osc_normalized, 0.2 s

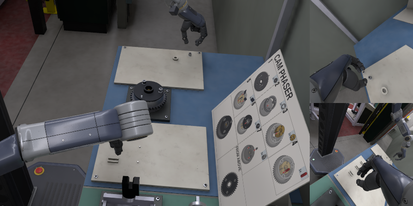R 388 -237 114, 1 0 -100, -34 94 0, 10, tips 15 35 125, 23 59 125, 6 60 125, -10 40 66, -21 39 60. L 592 338 69, -1 0 -100, -100 -4 1, 25, tips 15 -27 124, 24 -67 125, 6 -67 125, -10 -40 66, -21 -39 59. Base. Camera 487 -793 802, -1 73 -69, 100 6 4

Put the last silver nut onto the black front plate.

[0.000, 0.000, 0.000, 0.000, 0.000, 0.000, 0.78, 0.000, 0.000, 0.000, 0.000, 0.000, 0.000, 0.000, 0.000, 0.000, 0.000, 0.000, 0.000, 0.000, 0.000, 0.000, 0.004, 0.007, -0.089, -0.004, -0.004, 0.019, 0.47, 0.000, 0.000, 0.000, 0.000, 0.000, 0.000, 0.000, 0.000, 0.000, 0.000, 0.000, 0.000, 0.000, 0.000, 0.000, 0.000, 0.000, 0.000]
